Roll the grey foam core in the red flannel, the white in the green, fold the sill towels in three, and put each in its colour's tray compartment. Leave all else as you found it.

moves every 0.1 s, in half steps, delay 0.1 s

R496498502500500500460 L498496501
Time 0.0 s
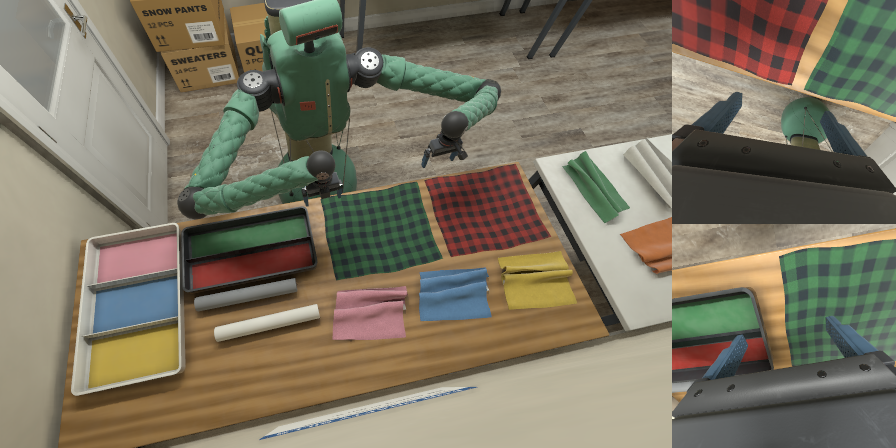C565 R485780404500600500596500528110e370775400 L598787451500600500404500471110e663785544

R494498496500504500460
R488498488500508500460e486488504
R476498476500516500460e466466512 L496498502e500504496
R463498462500524500500e446444521 Le498506492
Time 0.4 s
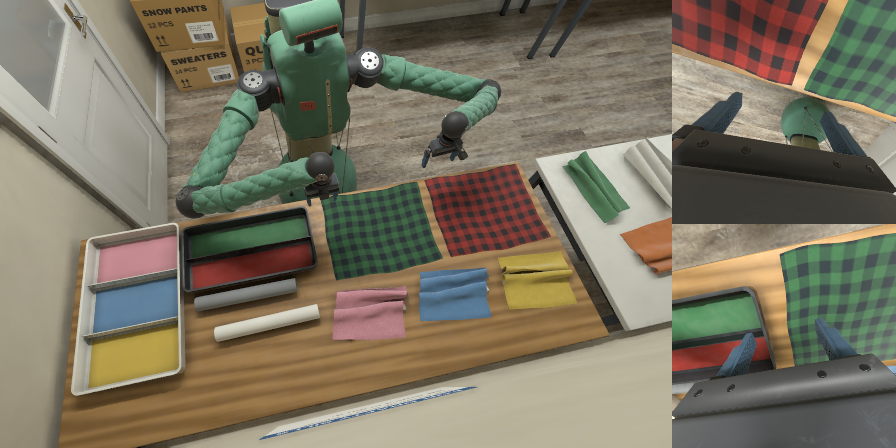C565 R482780401499600500597501523064e366771402 L598787451500600500404500471110e663785544

R455500455499530498500e439438526
R450500449499534498500e439434531
R447504443499538498500e442440532
R448504445500538500500e456466525
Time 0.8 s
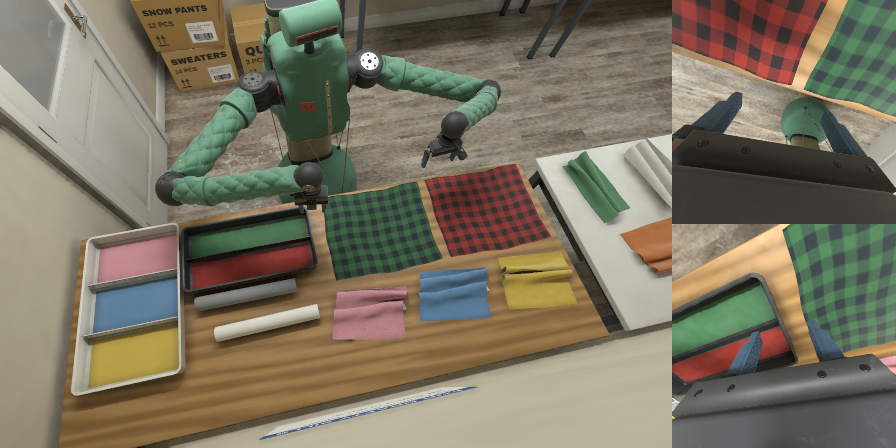C565 R473781390500600501600500499064e353758408 L597787451500600500404500471110e663786544

R448502445500536500500e465492519
R447504443500536500500e472504515
R449502442499536498500e475510512
R448504440497538499500e476510511 Le498504492
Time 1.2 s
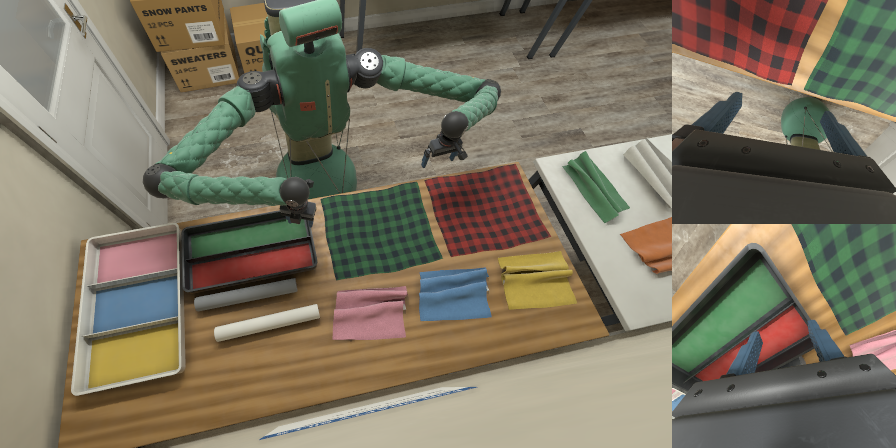C565 R464782380500600501597500476064e347756411 L597787451500600500404500471110e663786544

R447504443498538501500
R448504445500538500500
R449498442500538500500
R448502445500536500500
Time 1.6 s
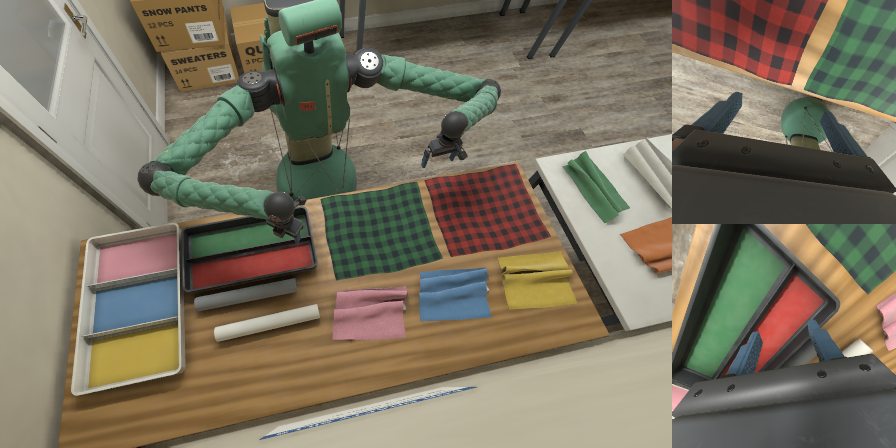C565 R454783368500600501587500451064e341757415 L597787451500600500404500471110e663785544

R447504443498536501500
R449504442498538501500
R450504446500538500500
R450504446500538500500e496500502
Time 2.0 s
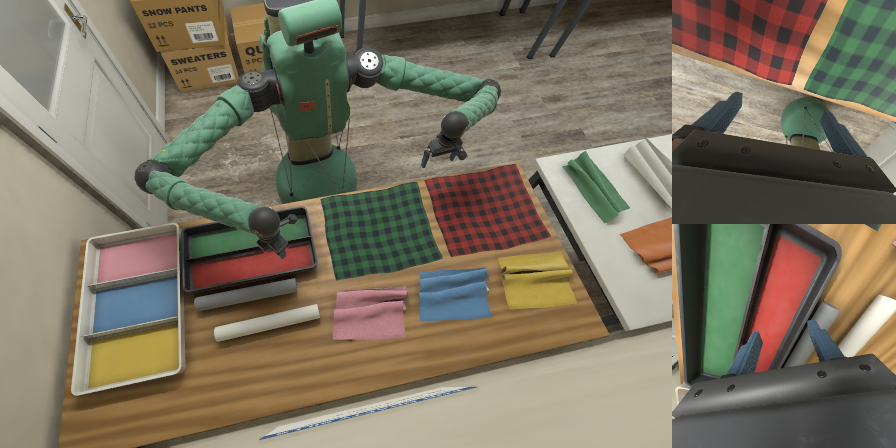C565 R444784356500600501571500430064e338758417 L597787451500600500404500471110e663785544

R450504444498536501500
R447500443498536501500 L499496503
R447504443500536500500
R446504441499538498500
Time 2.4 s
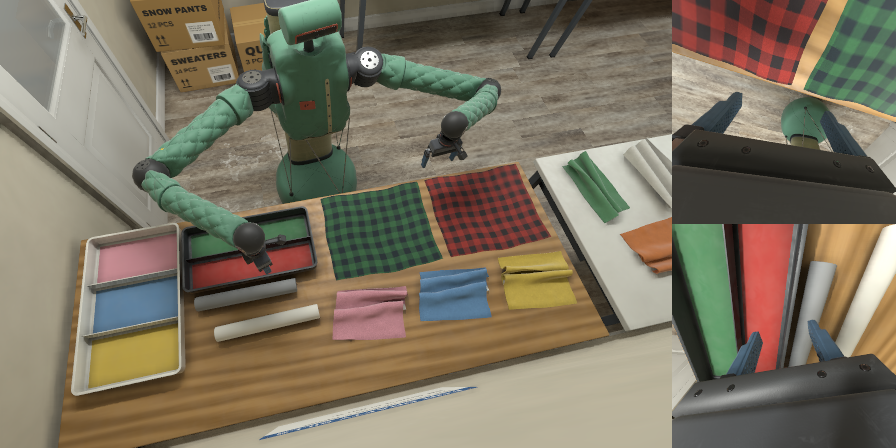C565 R433785344500600501550501414064e336758418 L597787451500600500404500471110e663785544

R447510443498538501500
R444516442498538501500
R451532448498530501500
R459548460498518501500
